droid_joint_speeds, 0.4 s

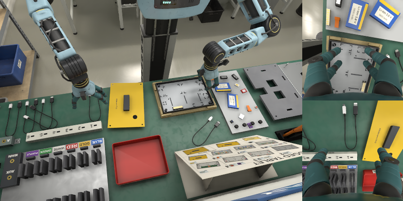R joints 74 92 -98 114 80 -68 -66, 358 -421 941, 0 0 -100, 0 100 0, 112, tips 19 -66 131, 19 66 131, -19 66 131, -19 -66 131. L joints 41 40 -74 121 -132 104 83, 324 148 902, -3 20 -98, 99 16 0, 54, tips 19 35 131, 19 -35 131, -19 -35 131, -19 35 131. Torso joints 800. Base. Camera 801 -274 1631, -49 14 -86, 20 98 5

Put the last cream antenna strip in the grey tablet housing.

[0.00, 0.00, 0.00, 0.00, 0.00, 0.00, 0.00, 0.00, 0.000, 0.000, 0.000, 0.000, 0.000, 0.000, 0.000, 0.000, 0.000, 0.000, 0.000, 0.000, -0.32, 0.35, 0.28, 0.24, 0.14, -0.06, 0.87, 0.52, 0.000, 0.000, 0.000, 0.000, 0.000, 0.000, 0.000, 0.000, 0.000, 0.000, 0.000, 0.000, 0.000, 0.000, 0.000, 0.000]
